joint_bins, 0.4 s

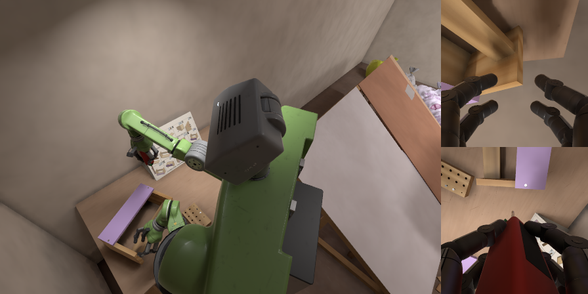R joints -4 10 89 16 64 -157 64, 557 -181 366, -3 -6 -100, 99 10 -4, 18, tips 21 -16 144, 18 19 146, -18 16 145, -18 -16 145. L joints -41 -34 52 83 3 -125 41, 411 132 176, 40 51 -76, -81 59 -3, 43, tips 19 31 147, 18 -28 147, -18 -28 147, -18 29 147. Torso joints 844. Base. Camera 4 279 1158, 25 -63 -74, -92 -40 3

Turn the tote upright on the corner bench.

153 47 145 232 97 152 102 7 128 128 128 128 128 128 128 128 128 128 128 128 87 152 105 85 75 138 239 81 128 124 129 128 124 129 128 125 129 128 132 129 127 128 128 128
